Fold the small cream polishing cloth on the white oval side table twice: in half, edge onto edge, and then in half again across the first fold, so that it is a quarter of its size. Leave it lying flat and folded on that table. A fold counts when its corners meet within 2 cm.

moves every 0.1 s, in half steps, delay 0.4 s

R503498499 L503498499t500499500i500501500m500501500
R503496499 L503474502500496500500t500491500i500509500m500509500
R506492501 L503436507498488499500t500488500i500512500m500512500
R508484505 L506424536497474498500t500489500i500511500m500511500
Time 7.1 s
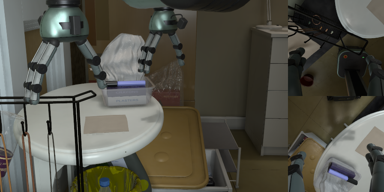C515 R514541495500600500425500433126t500425646i512574647m488574647e574473444 L465537409500600500574500567126t500575645i512426647m488426647e518488350

R513476510 L513442578493460496500t500491500i500511500m500511500
R516472512 L518462612490452494500t500493500i500511500m500511500
R519470514 L520478623491450492500t500494500i500511500m500511500
R518466513 L520486628492448490500t500494500i500511500m500511500
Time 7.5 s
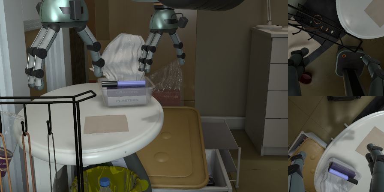C515 R514540495500600500425500433126t500425646i512574647m488574647e575473444 L465528411500600499570500571113t500566646i512436647m488436647e517488352

R516464512 L518492627495448490500t500494500i500511500m500511500
R515466509 L518494619495452492500t500493500i500511500m500511500
R514472508 L519496606495456497500t500492500i500512500m500512500
R512480507 L517498590496462500500t500491500i500512500m500512500
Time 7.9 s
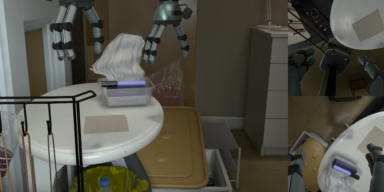C515 R517534498500600500426500433126t500425646i512574647m488574647e576474444 L469521435507600494540503592092t500557646i512448647m488448647e516481376

R508486505 L512498576497468501500t500491500i500505500m500505500
R505488503 L511498566499472502500t500491500i500505500m500505500
R504490500 L509498553499478502500t500491500
L506496528500488500500t500500499
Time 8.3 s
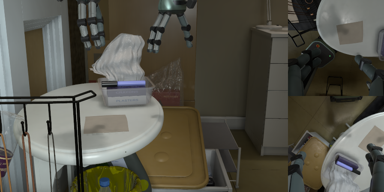C515 R520528500500600500425500433126t500425646i512574647m488574647e578475445 L473521460514599492507507600071t500549646i512461647m488461647e509467396

L503496507t500490498i500510498m500510498
Lt500496500i500501500m500501500
Lt500491499i500506499m500506499
Lt500499501i500496501m500496501
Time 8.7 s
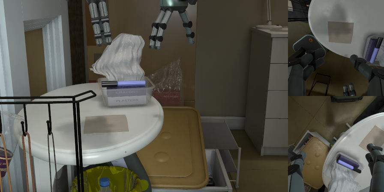C515 R521526501500600500425500433126t500425646i512574647m488574647e578475446 L474520474515599493488509599054t500538646i512467647m488467647e503452407

Li500497500m500497500
L503496495
R501496498 L504496493
R502496497 L504496493
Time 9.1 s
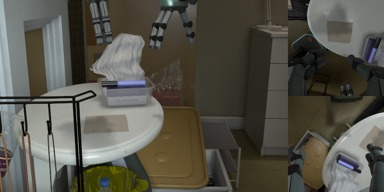C515 R521526501500600500425500433126t500425646i512574647m488574647e578475446 L474520474515599494487508599043t500532645i512472646m488472646e502450408

hold
hold
hold
R501502498 L502500497
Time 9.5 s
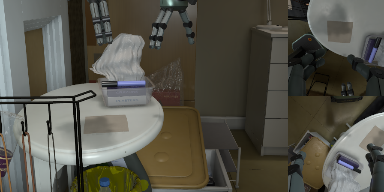C515 R521526501500600500425500433126t500425646i512574647m488574647e578475446 L475520474515599494487508599048t500533646i512468646m488468646e503451408

R501510498e498510503 L502510497e497510501
R501524498e498526503 L502524497e497526501
R501538498e498538503 L502538497e497536501
R500546500e500540504 L501546498e496536502
R501552498e500542504 L499552497e493534503
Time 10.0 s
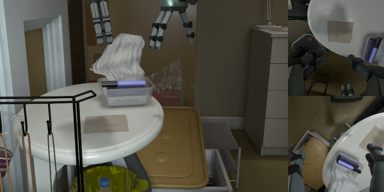C515 R521526501500600500425500433126t500425646i512574647m488574647e578475446 L475521474515599494487508599048t500533646i512468646m488468646e503451408

R501550498e501542503 L500548496e494536501
R501540498e501540503 L502540497e497536501
R503538499e500540504 L502538497e499538502
R503536499e498540503 L502536497e499538502
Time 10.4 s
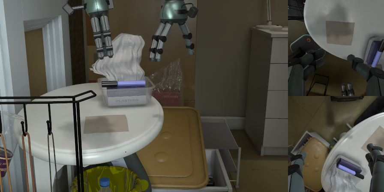C515 R521536501500600500425500433126t500425646i512574647m488574647e578483446 L475530474515599494487508599048t500533646i512468646m488468646e503459408

R501538498e498538503 L501536498e497536501
R499540497e498540503 L502540497e496538502
R501540498e499540502 L502540497e497538501
R501540498e499540502 L502540497e497538501
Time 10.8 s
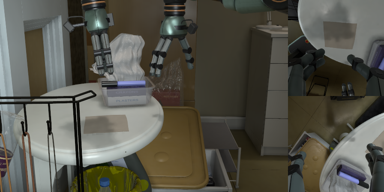C515 R521546501500600500425500433126t500425646i512574647m488574647e578492446 L475540474515599494487508599048t500533646i512468646m488468646e503468408

R501536498e498540503 L501534498e499538502
R501526498e496538502 L501524498e500540500
L502510497
hold
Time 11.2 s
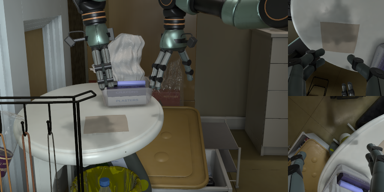C515 R521555501500600500425500433126t500425646i512574647m488574647e578502446 L475550474515599494487508599048t500533646i512468646m488468646e503477408

hold
L502500497
hold
R501500498 L499502497
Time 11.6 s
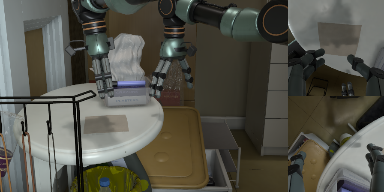C515 R521560501500600500425500433126t500425646i512574647m488574647e578509446 L475554474515599494487508599048t500533646i512468646m488468646e503486408

L500532496501500510500
L500570496503500521500
L501580494506500520500
L499566494507498516500
